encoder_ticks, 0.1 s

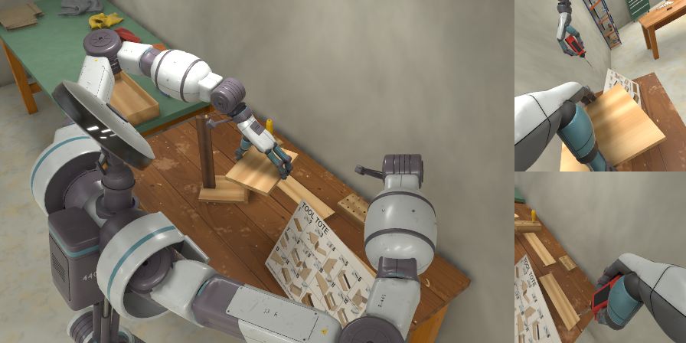R joints 128 73 -103 110 89 -63 20, 658 -361 502, -1 0 -100, 94 35 -1, 34, tips 8 29 151, 32 80 153, 7 88 154. L joints 125 53 -107 125 98 -47 0, 539 60 437, 6 3 -100, -34 94 1, 119, tips 21 22 146, 30 -144 144, 6 -143 147. Torso joints 541. Base. Camera -249 -894 1500, 47 58 -66, 77 -64 -1
3503,2873,876,3303,3060,1336,2270,34,8,29,151,32,80,153,7,88,154,3472,2650,834,3475,3159,1517,2050,119,21,22,146,30,-144,144,6,-143,147,541,0,0,2048

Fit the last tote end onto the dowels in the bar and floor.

3504,2874,876,3305,3059,1334,2271,19,21,76,134,30,54,142,7,67,146,3472,2652,835,3476,3160,1518,2047,119,21,8,150,29,-139,146,6,-134,149,542,0,0,2048
